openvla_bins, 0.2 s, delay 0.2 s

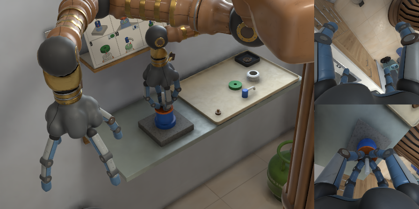R 24 -6 1637, 9 79 60, 35 54 -76, 26, tips 0 -22 178, 23 0 178, 0 24 179, -22 0 178. L -175 128 1032, 8 80 60, 68 -48 55, 195, tips 0 110 179, 110 0 179, 0 -110 179, -110 0 179. Camera 1107, -8 -80 -60

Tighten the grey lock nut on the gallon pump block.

128 128 128 134 184 172 14 128 129 128 127 128 127 128 127 127 129 128 128 128 128 128 128 128 128 255 128 128 128 128 128 128 128 128 128 128 128 128
